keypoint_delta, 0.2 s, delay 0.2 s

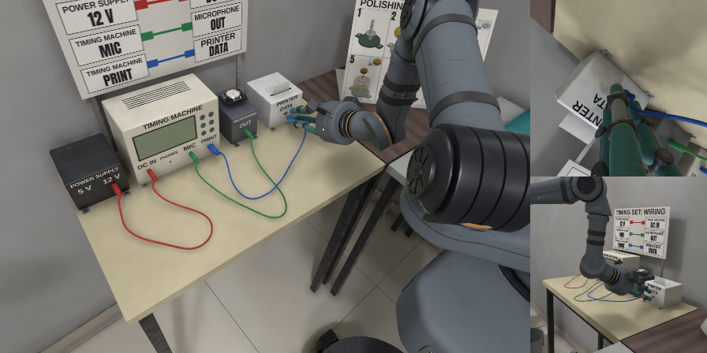R 127 582 742, -51 50 71, 27 87 -42, 20. Camera 633, 5 75 66, 100 -7 0

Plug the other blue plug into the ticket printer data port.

R496498501512519494501485510
